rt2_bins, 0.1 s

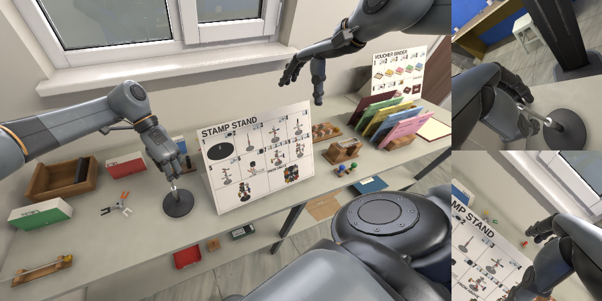R 421 -436 377, 0 0 -100, 100 0 0, 96, tips 17 -13 122, 29 106 124, 6 107 125, -18 107 121. L 501 -58 180, 0 1 -100, 93 36 0, 27, tips 17 -25 123, 25 -68 124, 6 -68 125, -13 -40 67. Base. Camera 121 -40 619, 61 -34 -72, -49 -87 0

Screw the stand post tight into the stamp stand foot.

0 128 128 128 128 128 128 0 128 128 128 128 128 128 128 128 128 128 128 128 127 128 129 128 129 163 185 128 128 128 128 128 128 128 128 128 128 128 128 128 128 128
